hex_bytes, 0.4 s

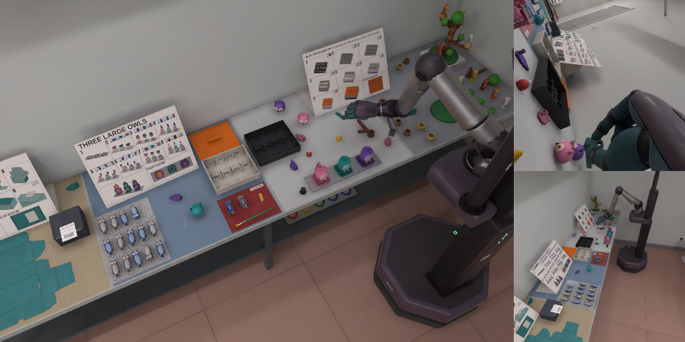R 322 1397 1279, -65 65 40, -76 -55 -34, 0, tips 15 36 124, 16 57 125, 6 43 68, -10 41 60, -21 40 54. Base. Camera 1526, -4 81 58, 100 5 0

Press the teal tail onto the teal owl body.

9118887867E49E9E13FFF80B81B8027F47F98038018107E37F480B7F77FC8007F3800800800
